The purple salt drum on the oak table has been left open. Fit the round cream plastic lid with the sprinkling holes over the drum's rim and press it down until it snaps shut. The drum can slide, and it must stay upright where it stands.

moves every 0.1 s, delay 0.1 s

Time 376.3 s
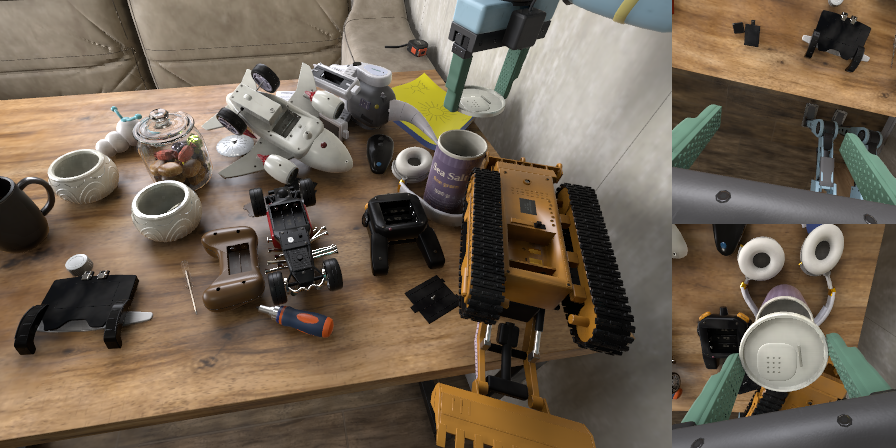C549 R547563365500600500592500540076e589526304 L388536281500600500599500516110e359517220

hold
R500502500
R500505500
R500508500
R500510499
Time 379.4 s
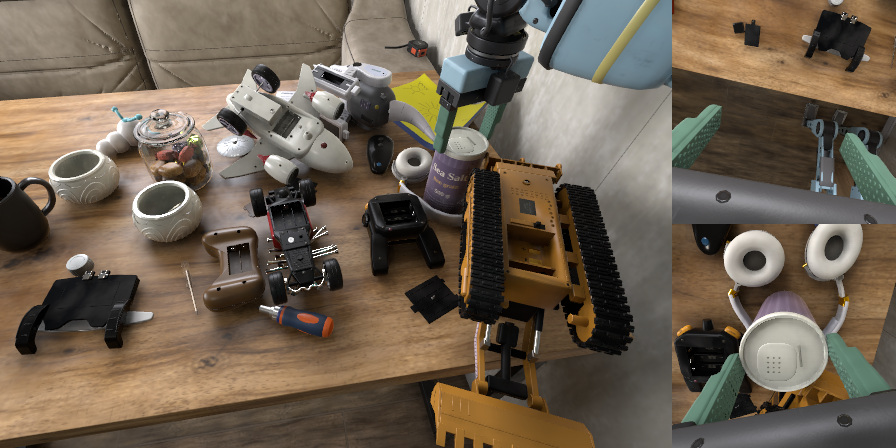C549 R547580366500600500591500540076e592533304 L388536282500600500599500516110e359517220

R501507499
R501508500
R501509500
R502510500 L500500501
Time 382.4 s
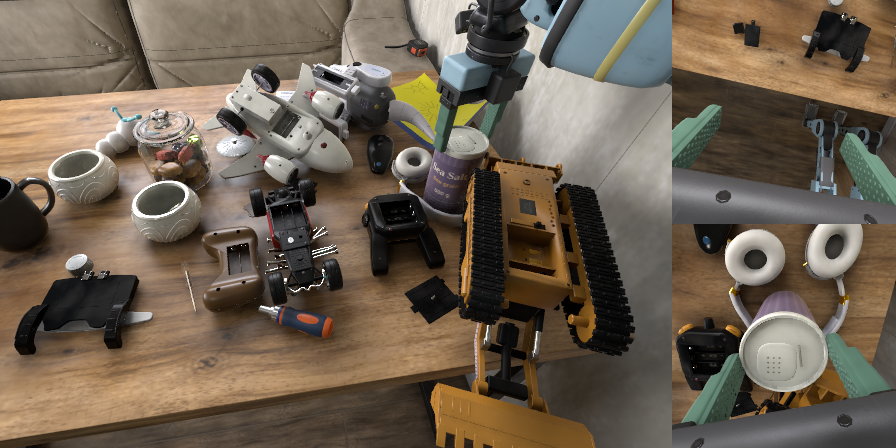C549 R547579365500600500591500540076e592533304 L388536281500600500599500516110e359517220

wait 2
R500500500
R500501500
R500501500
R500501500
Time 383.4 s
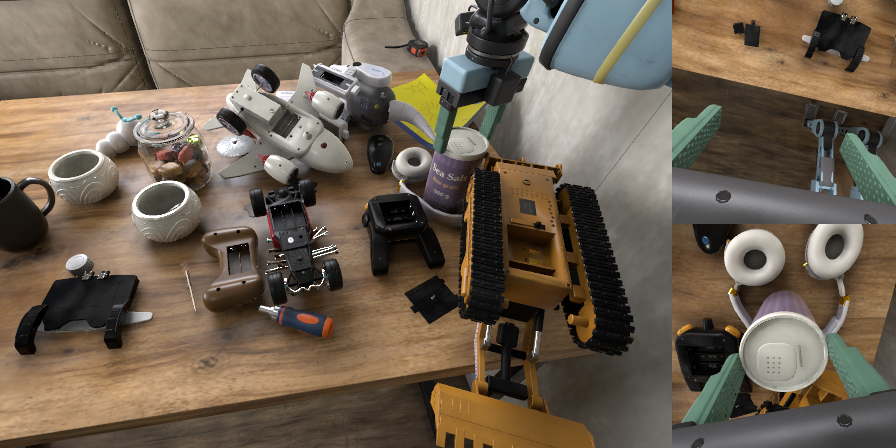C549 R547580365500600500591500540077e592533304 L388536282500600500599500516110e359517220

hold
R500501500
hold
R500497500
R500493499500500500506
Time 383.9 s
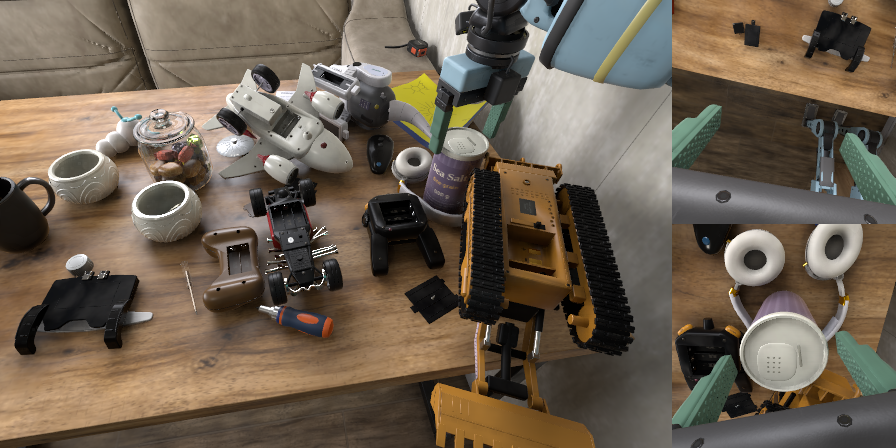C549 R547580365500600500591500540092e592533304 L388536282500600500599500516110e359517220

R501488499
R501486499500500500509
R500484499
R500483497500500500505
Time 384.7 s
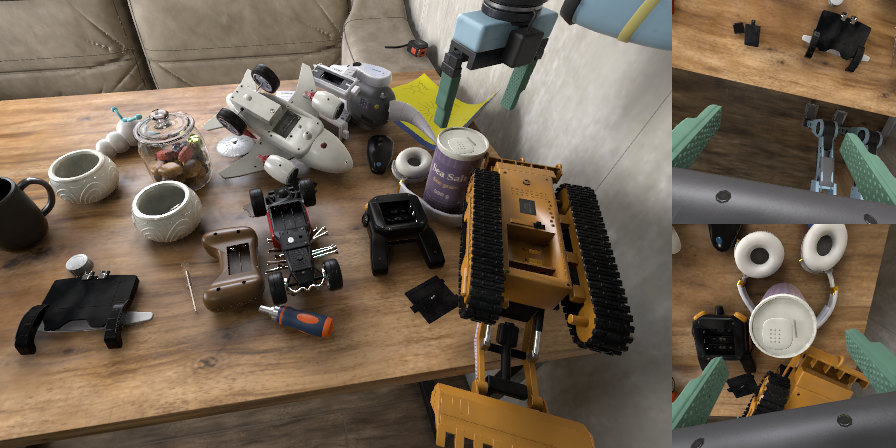C549 R547565363500600501591500540108e593527303 L388536282500600500599500516110e359517220

R501482494
R502484495
R501488496
R501491496
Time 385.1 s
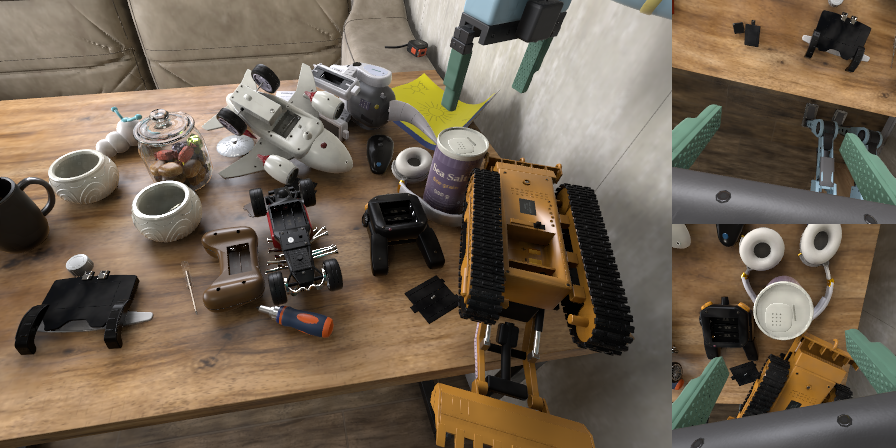C549 R548558361500600501591500540108e593524302 L388536282500600500599500516110e359517220

hold
R500498499
hold
hold
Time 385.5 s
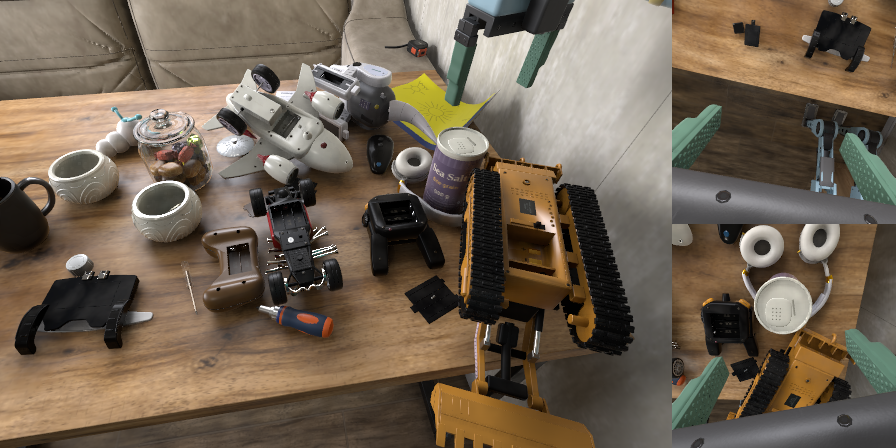C549 R548556360500600501592500540108e593523302 L388536282500600500599500516110e359517220

hold
hold
hold
hold
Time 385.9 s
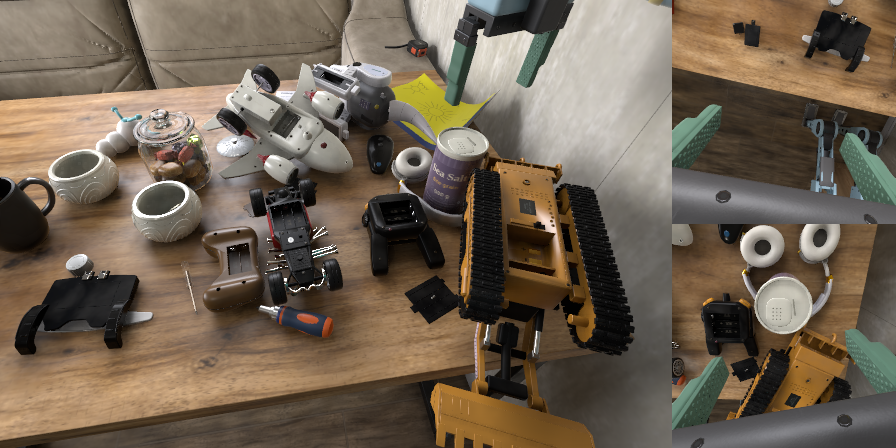C549 R548556360500600501591500540108e593523302 L388536282500600500599500516110e359517220

hold
hold
hold
hold
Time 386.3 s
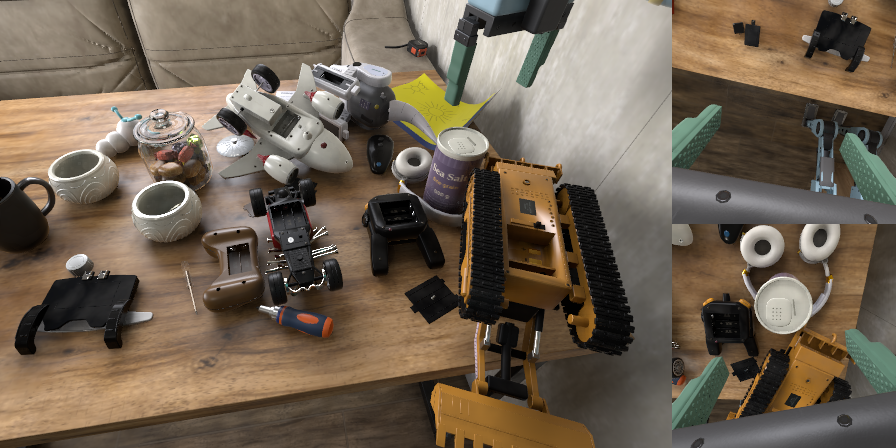C549 R548556360500600501591500540108e593523302 L388536282500600500599500516110e359517220

done
